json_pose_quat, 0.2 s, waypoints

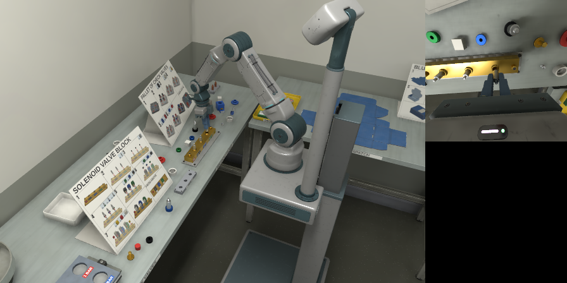R 497 -168 84, -17 0 -98, 3 -100 0, 12. Base. Camera -176 1230 1148, 33 -73 -60, -91 -42 1
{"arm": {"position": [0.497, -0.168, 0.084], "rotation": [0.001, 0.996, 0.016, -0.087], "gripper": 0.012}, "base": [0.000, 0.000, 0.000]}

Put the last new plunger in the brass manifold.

{"arm": {"position": [0.496, -0.166, 0.078], "rotation": [-0.001, 0.996, 0.016, -0.088], "gripper": 0.000}}
